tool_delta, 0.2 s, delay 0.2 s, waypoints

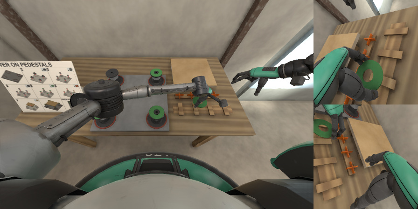R 465 422 368, 0 100 0, -71 0 71, 96, tips 15 -12 123, 24 106 124, 6 106 126, -10 40 66, -21 39 59. L 247 496 328, 0 100 0, -71 0 -70, 73, tips 16 -5 125, 24 -95 127, 6 -92 125, -10 -43 56, -22 -42 51. Base. Head 0 55. Camera 578, 0 85 53, 100 0 0

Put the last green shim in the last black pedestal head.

R500500500500500500500t500501500i500500500m500500500r500500499l500500500 L479507450499500499486t500489500i500499500m500510500r500500500l500500500 B500500500
